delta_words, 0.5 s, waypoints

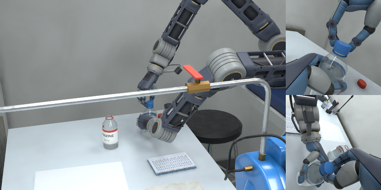R 7 648 1480, 0 100 0, -71 0 -71, 16, tips 10 24 103, 12 56 104, 3 49 104, -10 49 102. L 17 724 1493, 30 34 89, 95 1 -33, 37, tips 13 -14 104, 18 -62 104, 4 -65 105, -10 -69 102. Camera 787, -1 38 92, 100 2 0

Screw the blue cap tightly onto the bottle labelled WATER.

R right 2 near 1 cw 18 close 16t511535484i504474490m501489497r500497500 L down 4 tipaway 0 close 15t500464488i499517497m500510497r500507499
